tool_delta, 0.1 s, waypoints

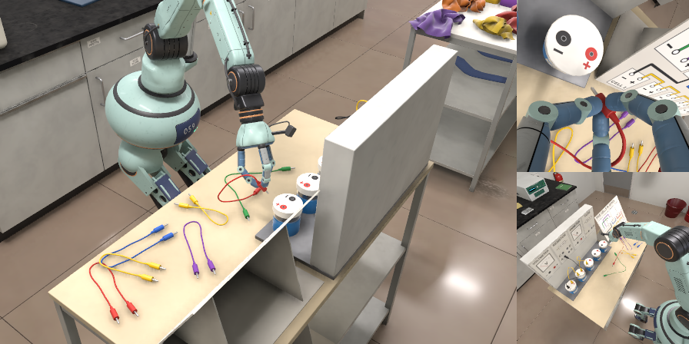R 27 826 1029, 17 84 -52, -63 -31 -71, 7, tips 0 -9 143, 12 5 144, -12 4 144. Base. Camera 984, 1 61 79, 100 -2 0

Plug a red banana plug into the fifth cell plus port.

R523492501489495466493t500501499i493498497m506499497 B499500500
